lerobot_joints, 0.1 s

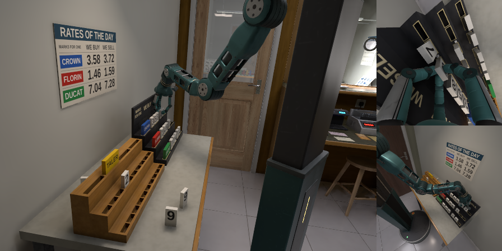R joints 6 29 78 -10 -61 -155, 630 -58 167, 15 8 -99, -89 44 -10, 11, tips 0 -12 150, 16 9 152, -10 6 150. Torso joints 844. Base. Camera -323 753 503, 64 -70 -31, -72 -69 7
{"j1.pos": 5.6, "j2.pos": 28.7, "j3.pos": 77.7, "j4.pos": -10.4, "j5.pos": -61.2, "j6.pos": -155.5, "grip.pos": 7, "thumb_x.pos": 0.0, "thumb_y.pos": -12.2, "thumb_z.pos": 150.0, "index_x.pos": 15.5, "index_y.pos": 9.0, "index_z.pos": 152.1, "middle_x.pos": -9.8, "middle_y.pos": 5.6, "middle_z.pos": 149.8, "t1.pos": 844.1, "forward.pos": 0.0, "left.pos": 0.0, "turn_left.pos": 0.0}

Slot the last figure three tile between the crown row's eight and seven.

{"j1.pos": 5.6, "j2.pos": 28.4, "j3.pos": 77.2, "j4.pos": -10.4, "j5.pos": -60.6, "j6.pos": -155.4, "grip.pos": 0, "thumb_x.pos": 0.0, "thumb_y.pos": -9.3, "thumb_z.pos": 148.6, "index_x.pos": 3.9, "index_y.pos": 2.2, "index_z.pos": 147.1, "middle_x.pos": -4.7, "middle_y.pos": 2.6, "middle_z.pos": 147.0, "t1.pos": 843.8, "forward.pos": 0.0, "left.pos": -0.1, "turn_left.pos": 0.0}
